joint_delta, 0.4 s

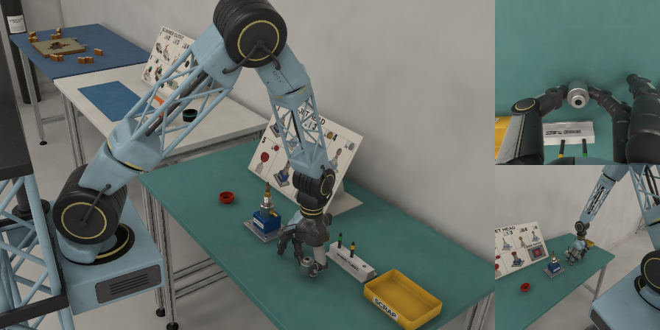R joints 25 38 19 123 -31 23 -70, 586 -75 827, 0 0 -100, 0 100 0, 30, tips 0 -27 175, 30 95 176, 0 26 178, -30 95 176. Torso joints 506. Camera -50 -953 1734, 40 78 -48, 89 -46 0

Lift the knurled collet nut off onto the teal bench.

R500500500500500500500502t500499500i500500500m500501499r500500500
